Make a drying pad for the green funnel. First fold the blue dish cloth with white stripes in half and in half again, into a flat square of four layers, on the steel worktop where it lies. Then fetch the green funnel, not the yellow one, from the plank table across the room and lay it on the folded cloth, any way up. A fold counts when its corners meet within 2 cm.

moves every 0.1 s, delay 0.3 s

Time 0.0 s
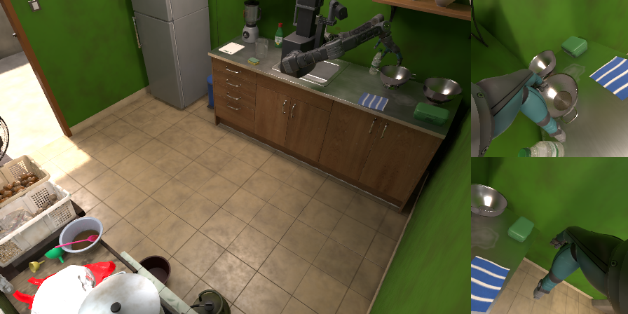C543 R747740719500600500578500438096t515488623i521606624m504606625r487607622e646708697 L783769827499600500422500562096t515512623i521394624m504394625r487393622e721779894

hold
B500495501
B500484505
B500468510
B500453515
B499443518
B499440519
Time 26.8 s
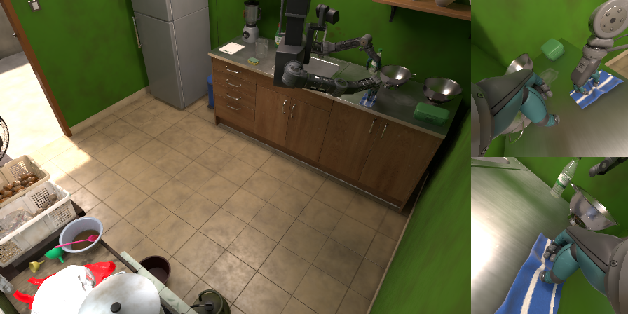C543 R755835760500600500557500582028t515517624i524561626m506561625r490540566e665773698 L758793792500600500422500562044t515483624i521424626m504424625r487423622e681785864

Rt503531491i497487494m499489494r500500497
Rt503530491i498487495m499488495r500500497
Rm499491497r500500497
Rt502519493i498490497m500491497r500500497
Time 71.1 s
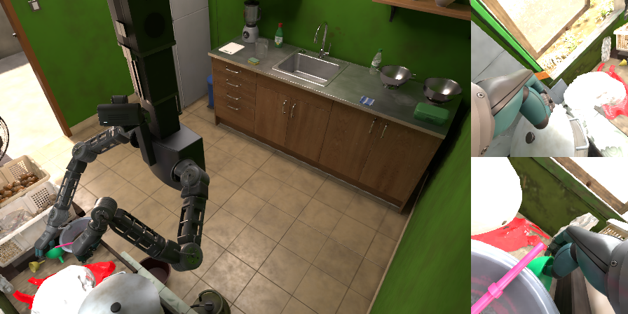C543 R245881468486597478448474418016t515532624i523565625m507560625r490540566e291789567 L359764400500600500581500559000t521456580i518455624m507457574r490460566e445777402

Rt500504500i500496500m500495500
Rt500501500i500501500m500499499
Rt501510497i499497499m499494497r500500499
Rt502520492i499493497m499490494r500500497
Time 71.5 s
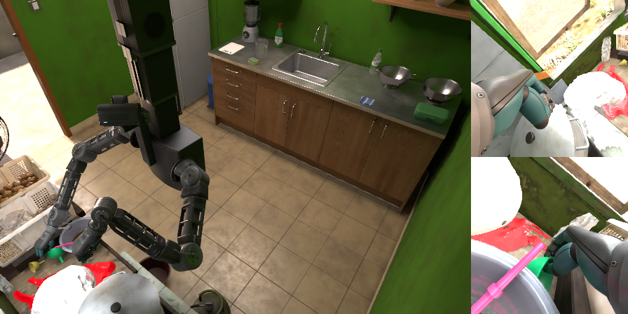C543 R245881468486597478448474418007t515536624i523561625m507554626r490540566e291789567 L359764400500600500581500559000t521456580i518455624m507457574r490460566e445777402

Rt503526488i498489496m498486492
Rt503523489m498485491r500500497
Ri499490497m500487493r500500497
R497498499t501520491i499489496
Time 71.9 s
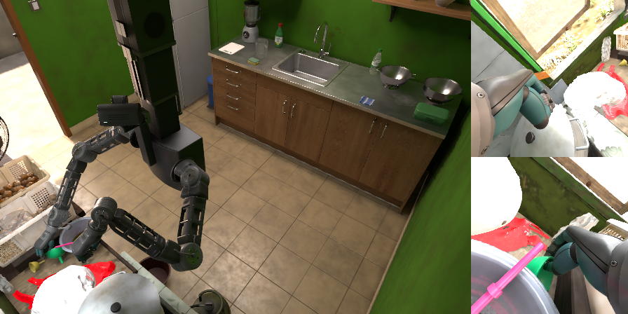C543 R245881468486597478448474418003t515538624i523559624m507554626r490540565e291789567 L359764400500600500581500559000t521456580i518455624m507457574r490460566e445777402

R492494497t498520490m497488494r500500497
R487488494m497489494
R484483492r500501497
R484477493
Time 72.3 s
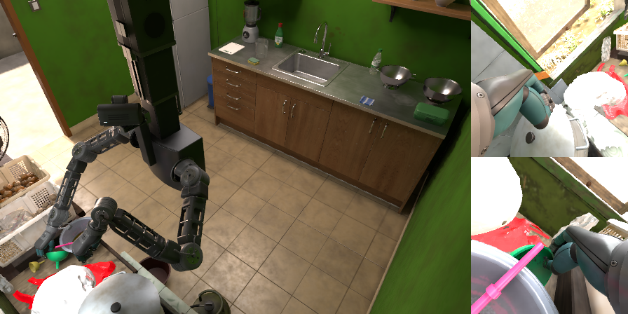C543 R245881468486597478448474418000t519542623i523556624m509551624r490540561e291789567 L359764400500600500581500559000t521456580i518455624m507457574r490460566e445777402

R486470495
R490462497t497521490r500501499
R493456498
R498453498e489456506
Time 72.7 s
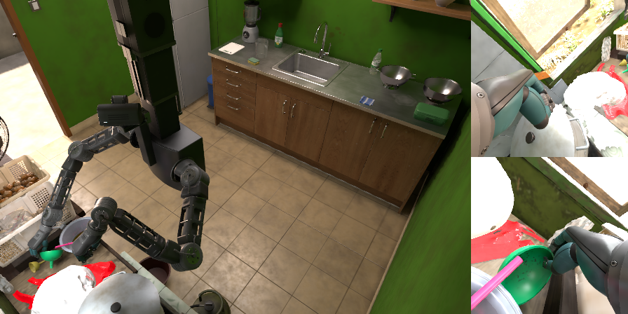C543 R239875465486597478448474419000t519541623i523556624m509551624r490541558e289783563 L359764400500600500581500559000t521456580i518455624m507457574r490460566e445777402

R502451499t496521490r500501499e490455505
R507450501e493457511
R511451504e496458516
R516454507e498463519 Le500500500
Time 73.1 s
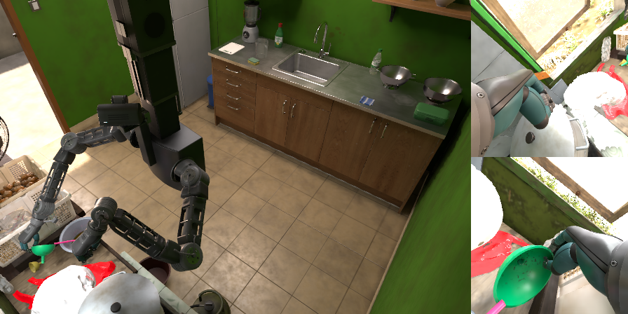C543 R236860465486596478448474419000t518541623i523556624m508551624r490542557e284769565 L359764400500600500581500559000t521456580i518455624m507457574r490460566e445777402

R520455509
R522456511e502476528
R522455511e503485530
R521457511t495520491m497490495e504490529
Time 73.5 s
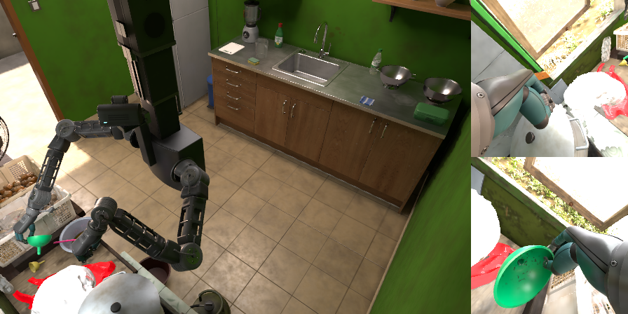C543 R240838466486596478448474419000t518541623i523556624m508551624r490543556e282752571 L359764400500600500581500559000t521456580i518455624m507457574r490460566e445777402

R521458510e505488525
R520461510e506486523
R518464509e506486520
R515469508
